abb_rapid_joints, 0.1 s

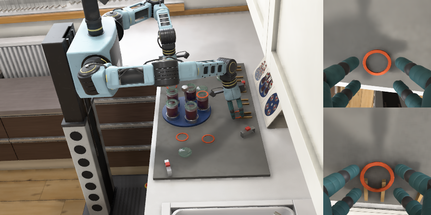R joints 101 14 -121 66 -79 63 137, 609 -100 38, 21 -4 -98, -4 100 -5, 45, tips 19 -31 131, 19 31 131, -19 31 131, -19 -30 131. L joints 87 55 -95 136 -97 86 -1, 328 149 61, 0 0 -100, 14 -99 0, 47, tips 18 32 132, 19 -31 131, -19 -31 131, -19 31 131. Torso joints 729. Base. Camera 456 -1433 1064, -10 80 -59, 99 5 -9
T_ROB_R: MoveAbsJ [100.5,13.7,-120.9,66.0,-79.4,63.0,137.3], vmax, fine, tool0;
T_ROB_R: g_MoveTo 45.4;
T_ROB_R: Set_thumb [18.5,-30.7,130.8];
T_ROB_R: Set_index [18.6,30.9,131.1];
T_ROB_R: Set_middle [-18.6,31.0,130.5];
T_ROB_R: Set_ring [-18.6,-30.3,130.8];
T_ROB_L: MoveAbsJ [86.9,54.7,-94.6,135.8,-96.6,86.4,-0.7], vmax, fine, tool0;
T_ROB_L: g_MoveTo 46.6;
T_ROB_L: Set_thumb [18.3,31.5,131.5];
T_ROB_L: Set_index [18.6,-31.3,130.9];
T_ROB_L: Set_middle [-18.6,-31.2,130.9];
T_ROB_L: Set_ring [-18.6,31.1,130.9];
Set_torso [729.2];
Set_base [0.0,0.0,0.0];

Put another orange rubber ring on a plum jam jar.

T_ROB_R: MoveAbsJ [99.8,13.5,-121.1,65.4,-79.6,62.5,137.1], vmax, fine, tool0;
T_ROB_R: g_MoveTo 45.7;
T_ROB_R: Set_thumb [18.5,-30.9,130.8];
T_ROB_R: Set_index [18.6,31.3,131.1];
T_ROB_R: Set_middle [-18.6,31.3,130.6];
T_ROB_R: Set_ring [-18.6,-30.7,130.8];
T_ROB_L: Set_index [18.6,-31.1,131.2];
T_ROB_L: Set_middle [-18.6,-31.3,131.6];
T_ROB_L: Set_ring [-18.6,31.2,131.5];
Set_base [0.0,0.2,0.0];
